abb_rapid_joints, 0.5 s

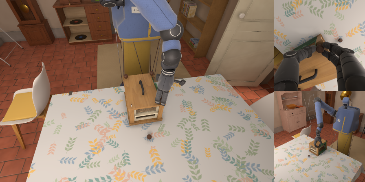R joints 127 5 -144 97 -38 30 -149, 823 -10 198, 0 0 -100, 85 -53 0, 18, tips 0 -21 176, 15 20 178, -15 18 177. Torso joints 669. Base. Camera 1288 -224 785, -67 11 -73, 16 99 0
MoveAbsJ [126.5,5.0,-143.6,97.1,-37.5,29.7,-148.9], vmax, fine, tool0;
g_MoveTo 17.8;
Set_thumb [0.0,-21.3,176.1];
Set_index [15.2,19.6,177.7];
Set_middle [-15.2,18.4,177.3];
Set_torso [669.0];
Set_base [0.0,0.0,0.0];

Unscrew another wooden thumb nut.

MoveAbsJ [126.6,4.9,-143.7,96.9,-37.4,29.9,-149.4], vmax, fine, tool0;
g_MoveTo 31.3;
Set_thumb [0.0,-27.1,176.1];
Set_index [15.2,26.4,177.7];
Set_middle [-15.2,26.6,177.4];
Set_base [0.0,0.1,0.0];
